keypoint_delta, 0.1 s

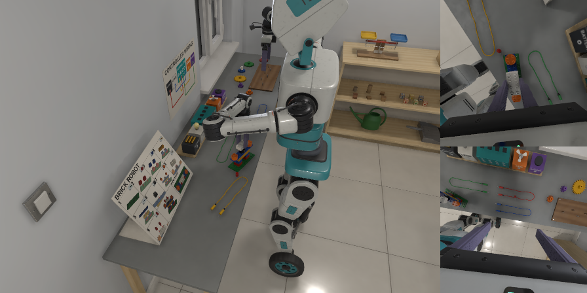R 228 802 1572, 0 100 0, 27 0 96, 128. L 82 1042 1174, 0 100 0, -78 0 62, 31. Base. Camera 1897, -2 67 74, 100 3 0

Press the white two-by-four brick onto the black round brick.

R500500500 L499508500526500481478500519 B500500500
